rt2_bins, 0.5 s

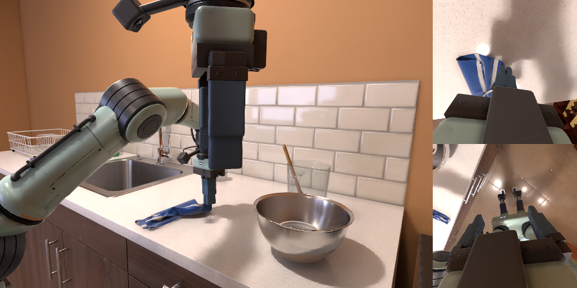R 296 24 273, 0 0 -100, 0 -100 0, 94. L 340 476 43, 3 -7 -100, 44 -89 8, 2. Camera 258 -250 317, 14 98 -15, 99 -14 1

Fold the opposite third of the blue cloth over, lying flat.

0 128 128 128 128 128 128 0 127 147 140 104 116 136 255
